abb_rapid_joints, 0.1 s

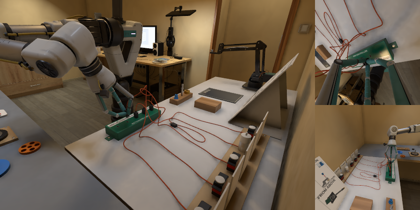R joints 103 95 -103 117 -64 75 -12, 371 -283 77, -2 51 -86, -87 -43 -23, 6, tips 0 -12 198, 2 1 198, -11 7 199. Torso joints 255. Camera 822 -641 358, -58 71 -40, 77 64 1
MoveAbsJ [103.0,94.6,-102.5,117.5,-64.2,74.8,-12.1], vmax, fine, tool0;
g_MoveTo 6.2;
Set_thumb [0.0,-12.5,197.7];
Set_index [2.4,1.0,197.7];
Set_middle [-11.3,7.2,198.6];
Set_torso [255.3];

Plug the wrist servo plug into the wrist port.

MoveAbsJ [102.3,94.7,-103.0,118.0,-65.7,73.3,-12.3], vmax, fine, tool0;
g_MoveTo 4.2;
Set_thumb [-1.0,6.4,190.7];
Set_index [-0.8,-2.1,196.4];
Set_middle [8.6,-14.9,186.6];
